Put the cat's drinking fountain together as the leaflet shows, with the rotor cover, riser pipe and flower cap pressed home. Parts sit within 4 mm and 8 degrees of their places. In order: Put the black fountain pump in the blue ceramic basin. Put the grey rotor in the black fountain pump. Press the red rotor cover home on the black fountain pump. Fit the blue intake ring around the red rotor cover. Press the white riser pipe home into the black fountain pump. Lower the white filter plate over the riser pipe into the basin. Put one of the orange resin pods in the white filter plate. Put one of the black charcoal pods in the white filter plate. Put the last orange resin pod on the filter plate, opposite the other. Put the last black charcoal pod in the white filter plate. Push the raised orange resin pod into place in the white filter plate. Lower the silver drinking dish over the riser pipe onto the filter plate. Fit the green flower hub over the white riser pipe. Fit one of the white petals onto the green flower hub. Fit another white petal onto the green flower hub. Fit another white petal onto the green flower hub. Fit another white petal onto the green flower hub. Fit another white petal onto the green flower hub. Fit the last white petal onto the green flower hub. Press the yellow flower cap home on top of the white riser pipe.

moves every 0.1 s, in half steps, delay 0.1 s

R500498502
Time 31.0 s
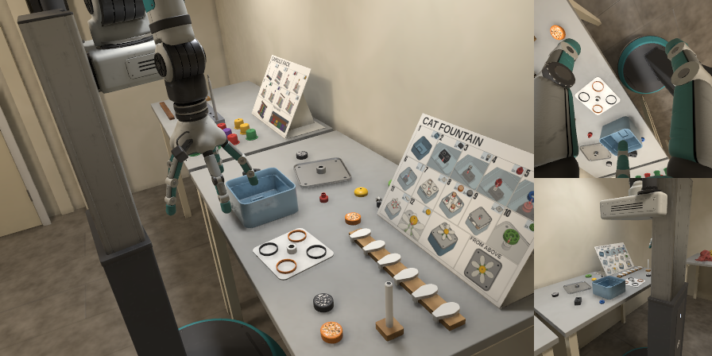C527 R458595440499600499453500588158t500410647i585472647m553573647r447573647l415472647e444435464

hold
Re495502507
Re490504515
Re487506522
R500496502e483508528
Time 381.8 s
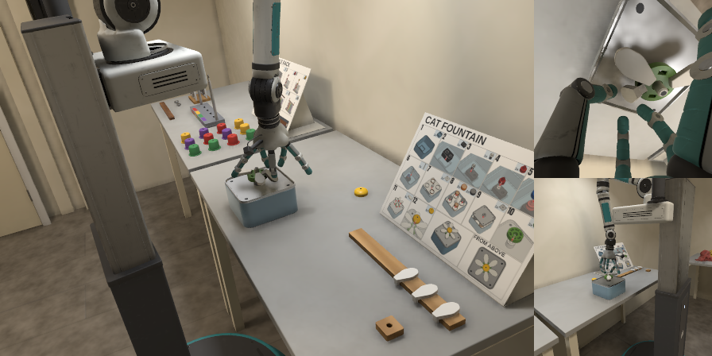C527 R487635536496598517504483598041t500474647i612464630m517523647r482525647l400468640e496472528

R505480497505498512500r499502500l498499499
R508482496506498514500r498502500
R508492496506498513500l498500499
R506498496506496514500l498500499
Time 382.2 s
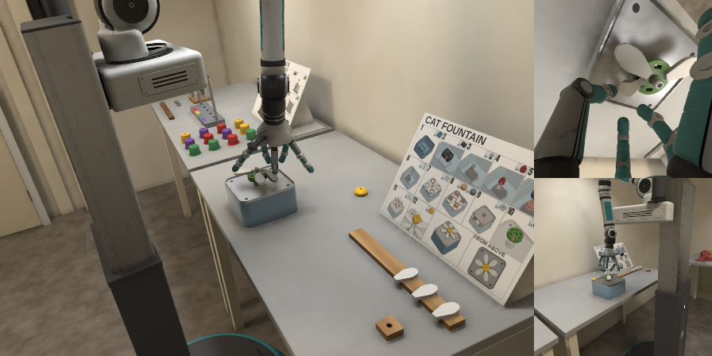C527 R488632536488597521504479598043t500474647i612464630m517523647r481527647l399467639e497470524

R505498497506496514500
R505498497507496517500l498499499
R505500497508496521500
R509502497509496524500
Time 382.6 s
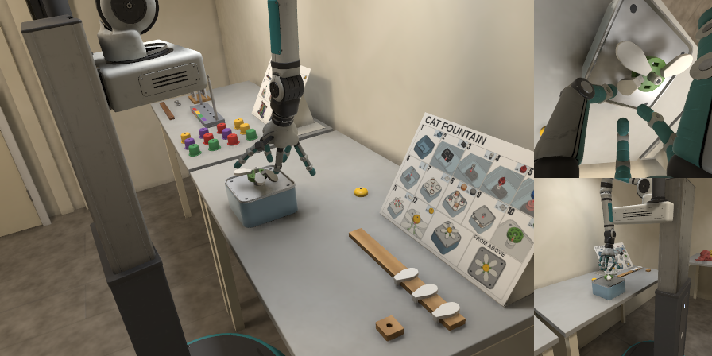C527 R489632536476594525504475597043t500474647i612464630m517523647r480528647l397467638e500471519

R510502495509496524500l498499499
R508504494510494526500
R506506496510494528500l498499499
R505508497510494528500l498499499
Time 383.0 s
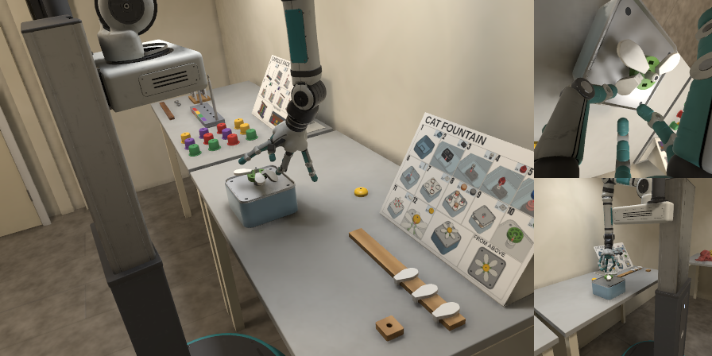C527 R491633535455584531506469595043t500474647i612464630m517523647r480528647l396466637e506479512

R501510496512494527500
R499512496512496527500
R501512498510496526500l498500499
R501512498510494526500
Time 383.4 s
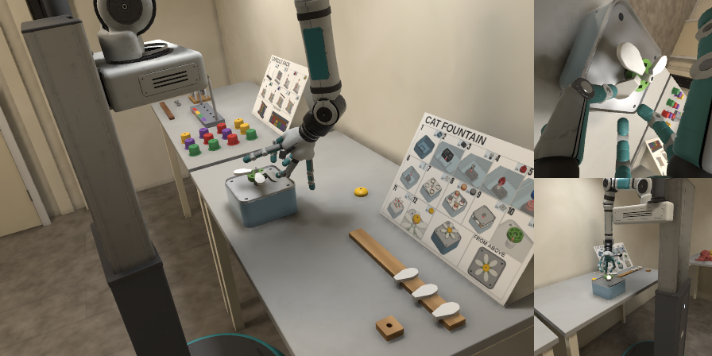C527 R491635535437570535510463592043t500474647i612464630m517523647r480528647l394465635e511491509

R499512497510494526500
R499510497508496521500
R499508497507498517500l498499498
R498506499506498513500
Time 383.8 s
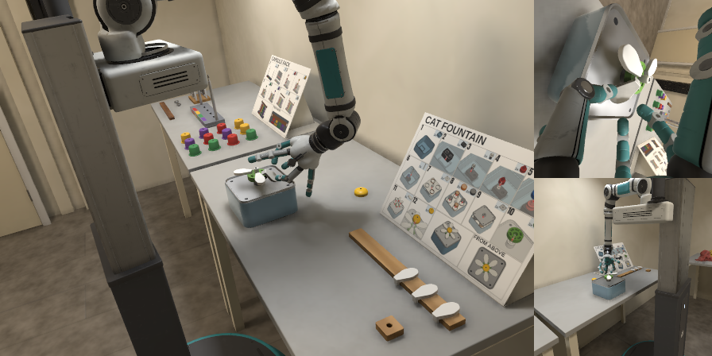C527 R491637535426557536513459591043t500474647i612464630m517523647r480528647l392465634e512501508

R498504499505498510500
R499502497l498499498
R499500497501500503500
hold
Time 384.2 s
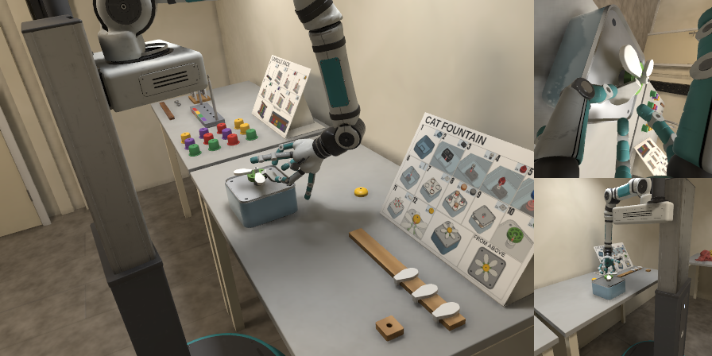C527 R491638535423551537514458589043t500474647i612464630m517523647r480528647l390464632e513507507

Rl498500498
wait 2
R491502501498496499500l499499498
R486506504498494499500l499499498
R481508507500496500500
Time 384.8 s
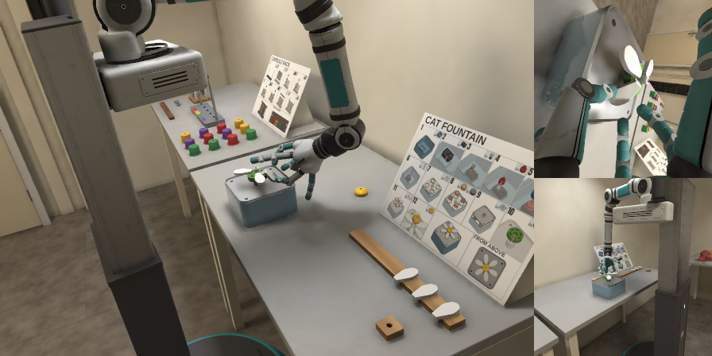C527 R490638535422551535513458590043t500474647i612464630m517523647r480528647l388464629e513508508

R481510507l500501500
R484508505l499500500
R486506504l499500500
R489504503
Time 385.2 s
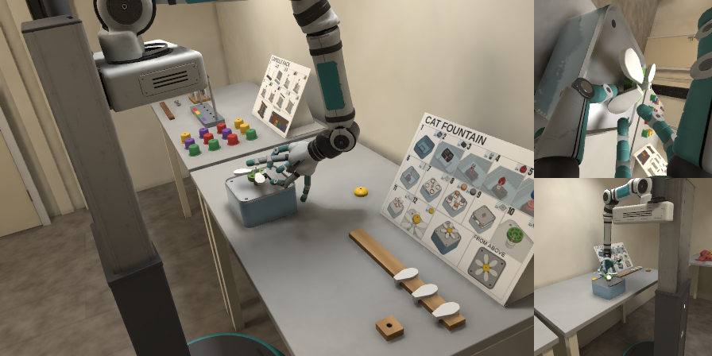C527 R486641537421551534512458590043t500474647i612464630m517523647r480528647l388464629e512509510

R493504502l499499499
hold
R498500499
Rl499500498
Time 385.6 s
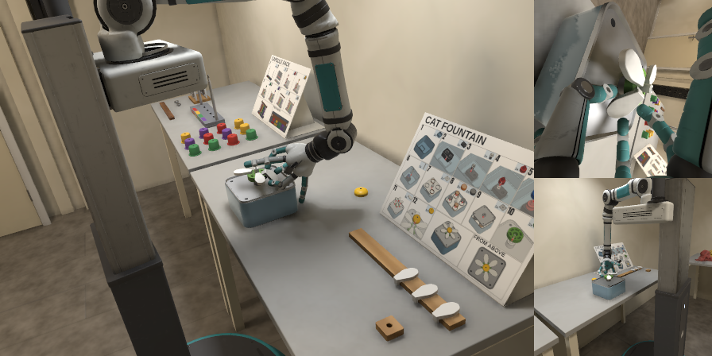C527 R485641537421551534512458590043t500474647i612464630m517523647r480528647l387463628e512510510

hold
Rl500501500
R496498499502502501500l501500500
R496500501504504501500l500499500
hold
Rl499500499
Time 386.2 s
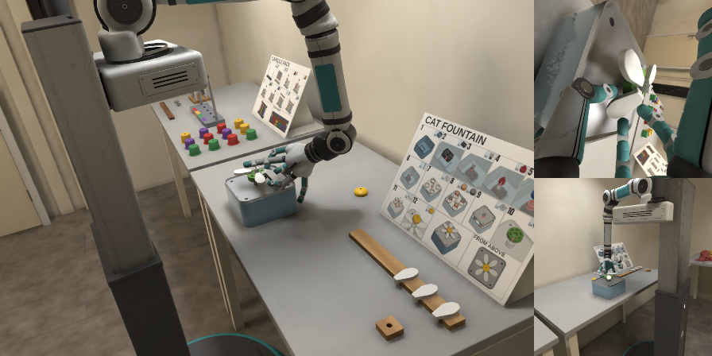C527 R485642538422550537514457589043t500474647i612464630m517523647r480528647l389464630e512511510

hold
hold
Rt500504501m498498501r502498501
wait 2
Rt500504500m499498500r502497500
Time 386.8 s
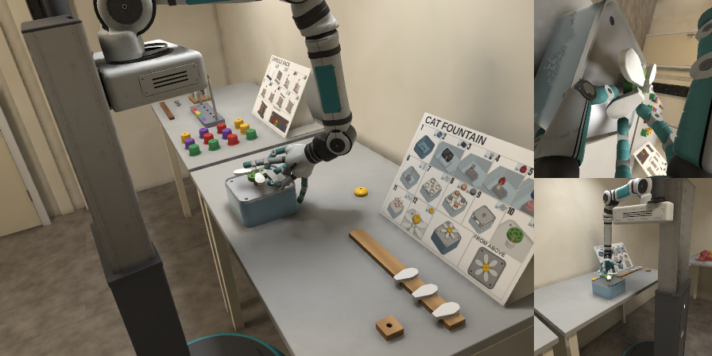C527 R485642538422550537514457589039t500477647i612464630m515522648r481526648l390464630e512511510

Rt500505500m499498501r502496500
Rt500505499m499498500r502496499
Rt500504499m498497500r503496499
Rt500506498m498496499r504495498
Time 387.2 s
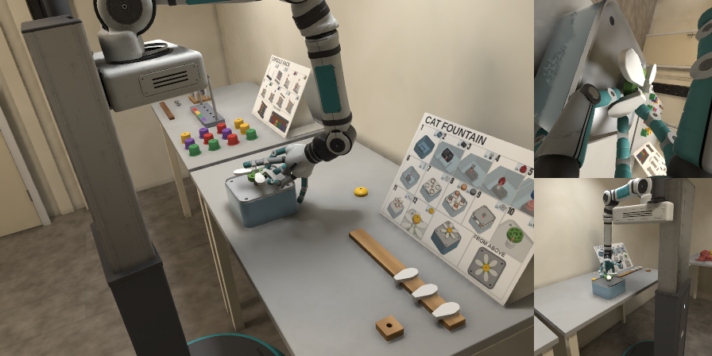C527 R485642538422550537514457589033t500481648i612464630m515521648r483524648l390464630e512511510

Rt500508497
Rt500509496r504495498
Rt500509496
Rt500509495r502494498
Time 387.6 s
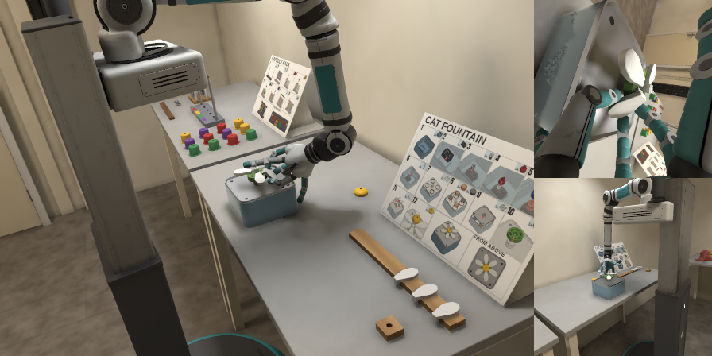C527 R485642538422550537514457589031t500483647i612464630m515520649r484524648l390464630e512511510

Rt500510495
hold
hold
hold
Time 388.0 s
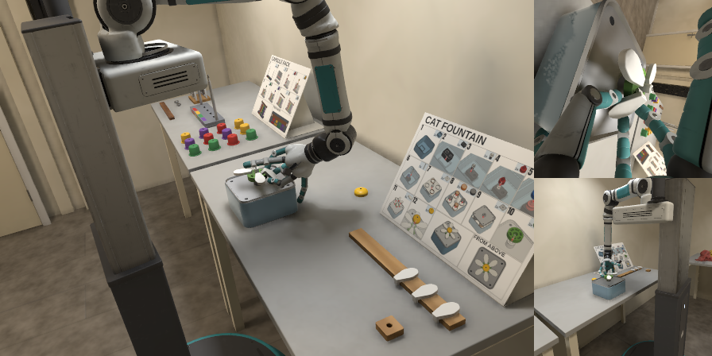C527 R485642538422550537514457589031t500484647i612464630m514521649r483524648l390464630e512511510

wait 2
R499494497
R499490497
R500486500
R502484501
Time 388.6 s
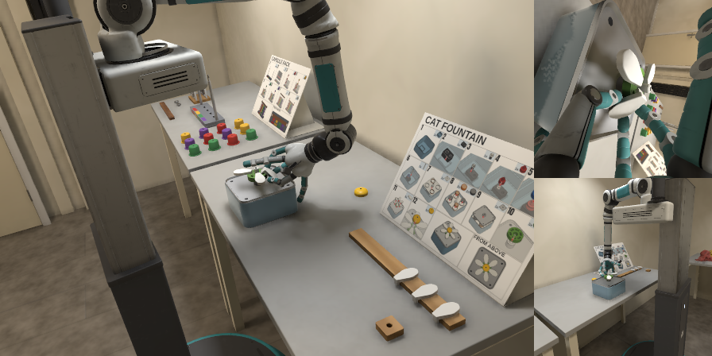C527 R485640537422550537514457589031t500484647i612464630m514521649r483524648l390464630e512509510

R502482501497504495500
R501484498493506489500
R500484494490510484500
R500484494487512481500
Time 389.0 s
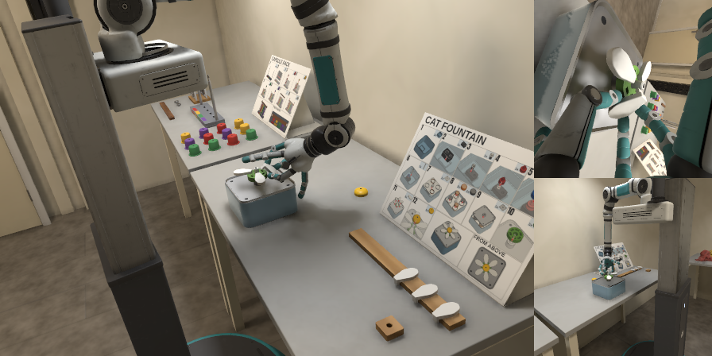C527 R485638538425554537514459590031t500484647i612464630m514521649r483524648l390464630e512504510

R498486493486514477500
R496488492485516476500
R496488492485516476500
R497490495485516474500
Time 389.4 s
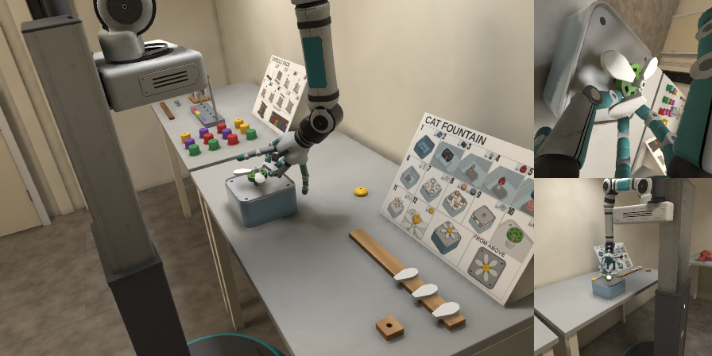C527 R486635537439569538518465592031t500484647i612464630m514521649r483524648l390464630e510491509

R496490494485516474500
R494490494485514476500
R493492496485514476500
R492494498486516477500
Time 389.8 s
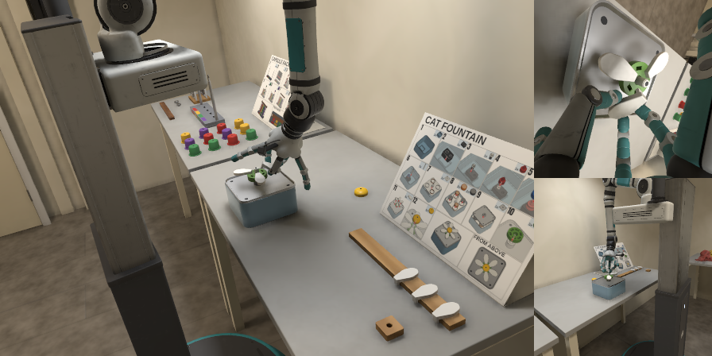C527 R486634535460585535524473593031t500484647i612464630m514521649r483524648l390464630e505478513

R490494497486514477500
R493494496488512479500
R494494498489512482500
R494494498489512482500
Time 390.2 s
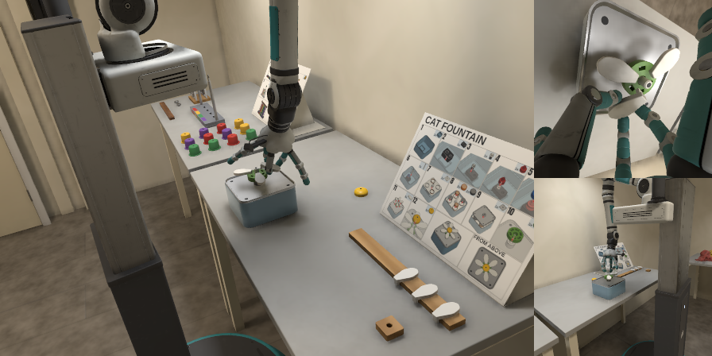C527 R485633535478593529529478593031t500484647i612464630m514521649r483524648l390464630e501473518

R494494498489512482500
R494494498490510484500
R494494498490510484500
R492494498488510484500
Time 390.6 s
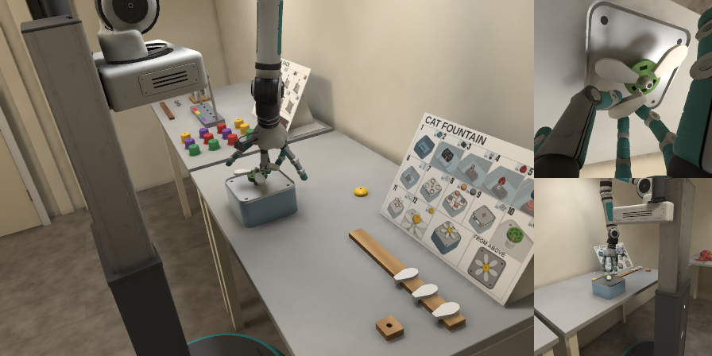C527 R484632535490597524534481592031t500484647i612464630m514521649r483524648l390464630e498470523

R496496499485508487500
R497498501482506492500
R501498504480502496500
R501500504480500498500
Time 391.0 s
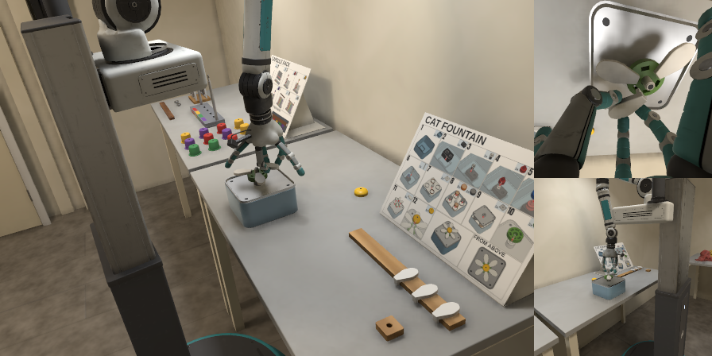C527 R483632535501599511538489592031t500484647i612464630m514521649r483524648l390464630e491468534

R501502503481500500500
R499502502485500501500
R497500501491500501500
hold
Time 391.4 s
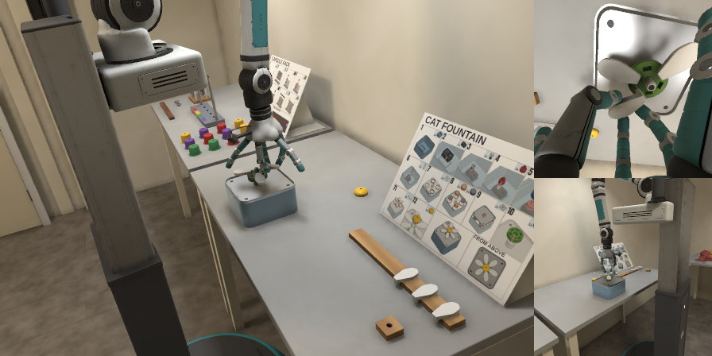C527 R484632536501600500537500593031t500484647i612464630m514521649r483524648l390464630e487468539

hold
R501502496501498498500
R503506497
R503508497
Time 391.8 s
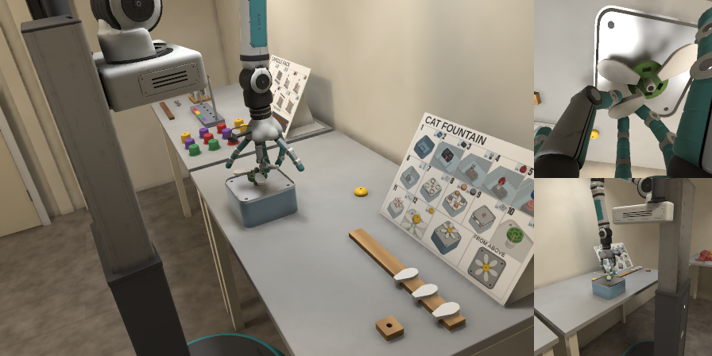C527 R484633535501600498537501593031t500484647i612464630m514521649r483524648l390464630e487469540

R501506496
R501504496
hold
R501500498
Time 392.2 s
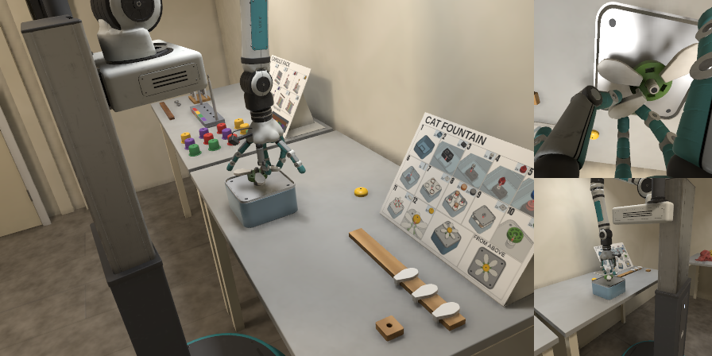C527 R484634535501600498537501593031t500484647i612464630m514521649r483524648l390464630e488470540

hold
R499500497
R501500498
R501500498
hold
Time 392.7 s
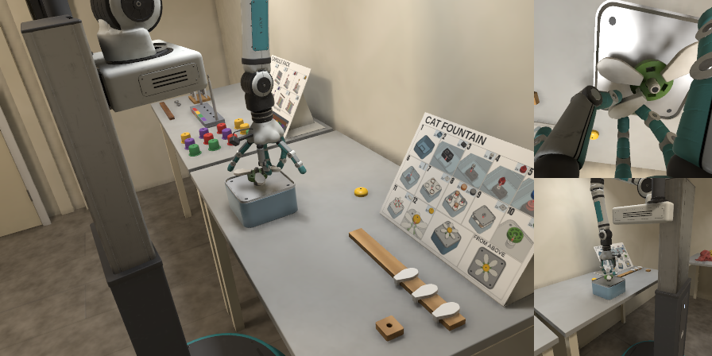C527 R485635536501600498537501593031t500484647i612464630m514521649r483524648l390464630e488470540

hold
R500500500
hold
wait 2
R499498497500496500500
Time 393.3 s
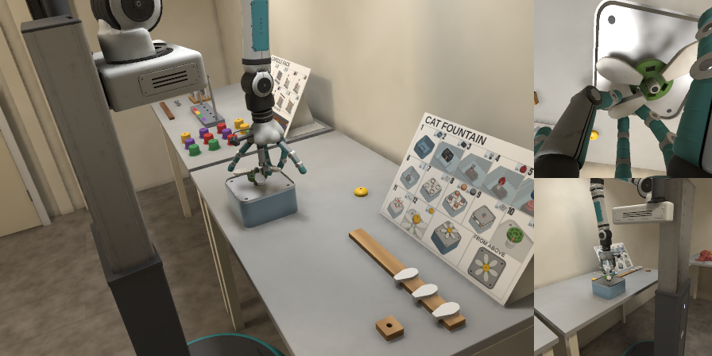C527 R485635536501600498537501593031t500484647i612464630m514521649r483524648l390464630e488471540

R500498500500494500500
R500498500502494501500
R500498500502494501500
R500498500500494500500
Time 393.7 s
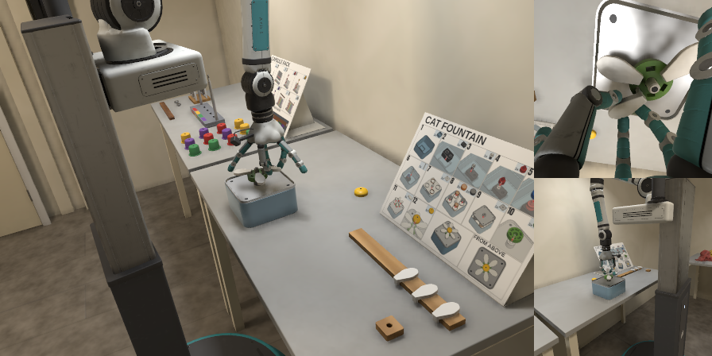C527 R485635536501600498533501594031t500484647i612464630m514521649r483524648l390464630e488471540

R500500500500494500500
hold
R499498497500498500500
hold
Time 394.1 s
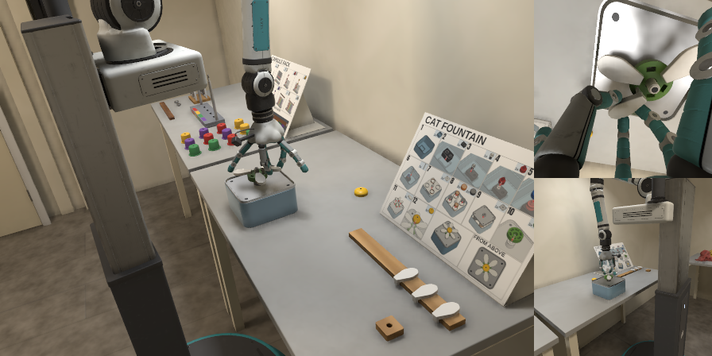C527 R485635537501600499530501596031t500484647i612464630m514521649r483524648l390464630e488471540

hold
R499500497500502500500
R499500497500506500500
hold
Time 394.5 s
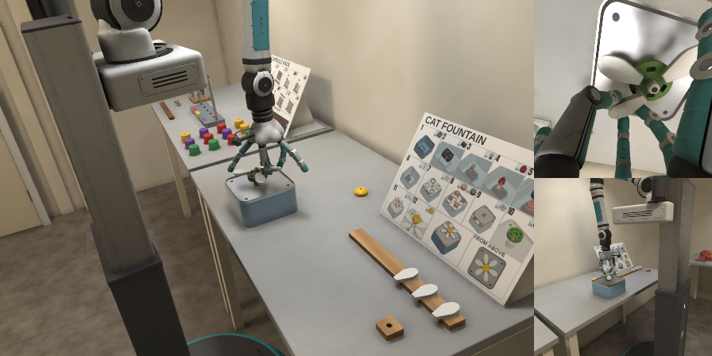C527 R485635537501600498530501595031t500484647i612464630m514521649r483524648l390464630e488471540

R499500496503504499500
R499500496505502497500
R499500497505498497500
R499500497505496497500
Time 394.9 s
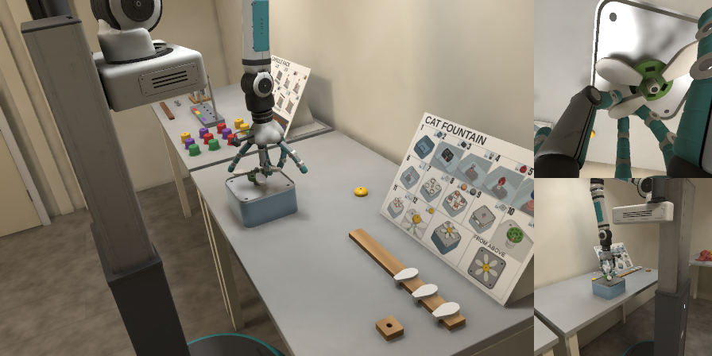C527 R485635536502600500532500595031t500484647i612464630m514521649r483524648l390464630e488471540

R499500497505496497500
R499500497505496497500
R499500497507498498500
hold
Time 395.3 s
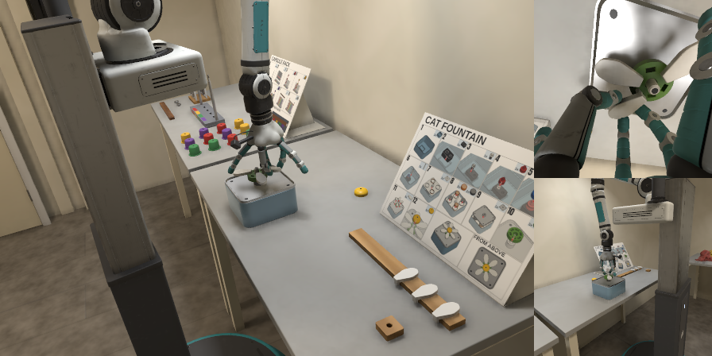C527 R485636537503600503529496595031t500484647i612464630m514521649r483524648l390464630e489471539

hold
hold
R499500497503496497500
R499500497504492495500
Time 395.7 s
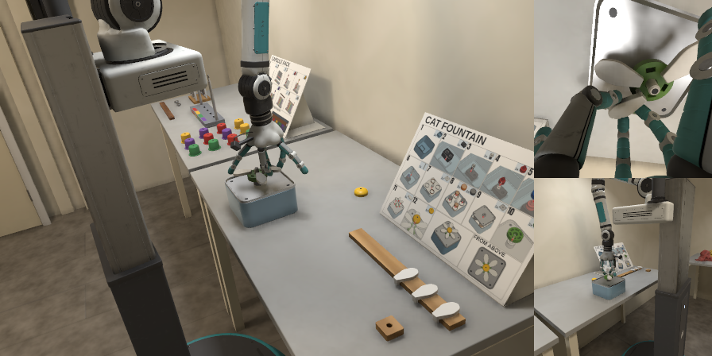C527 R485636537504600506529493595031t500484647i612464630m514521649r483524648l390464630e490472539

R499500497505492497500
R498500499505494497500
R499500497506494496500
R499500497506494496500
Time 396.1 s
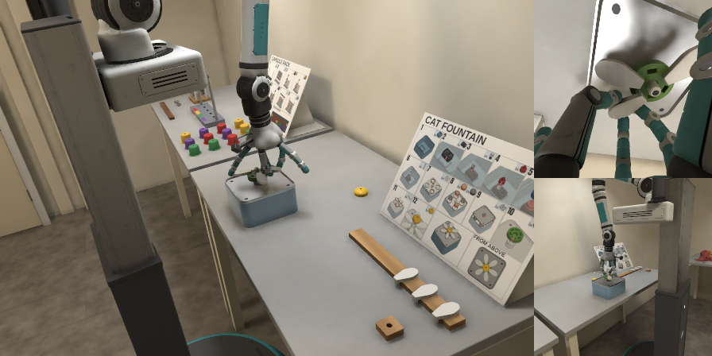C527 R485636537506599509524490597031t500484647i612464630m514522649r483524648l390464630e491473538

R499500497506494496500
R499500497505494497500
hold
R501498498503500499500
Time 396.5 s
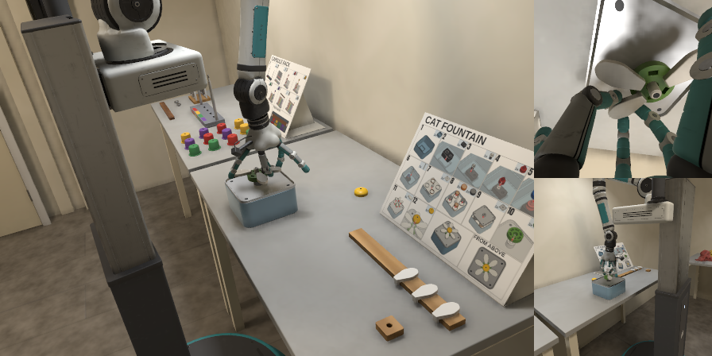C527 R485636537508599513519485597031t500484647i612464630m514522649r483524648l390464630e492474537

hold
hold
Rt500496500m502502500r498502500
Rr497501500
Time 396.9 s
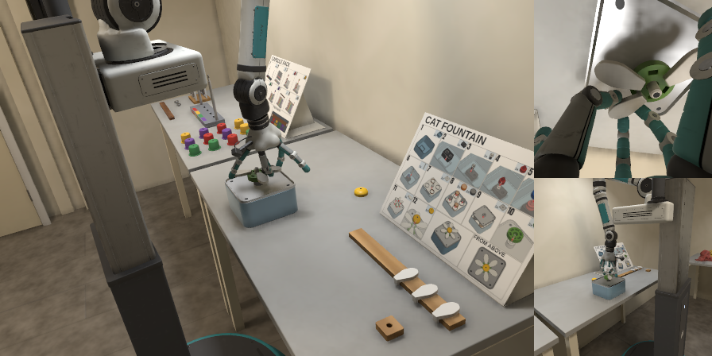C527 R485636537509599514519485597031t500484647i612464630m514522649r483524648l390464630e492474537

Rm502502500r497501500
Rt500497500r497501500
Rt500498500m501502500r499502500
Rt500499500m502502500
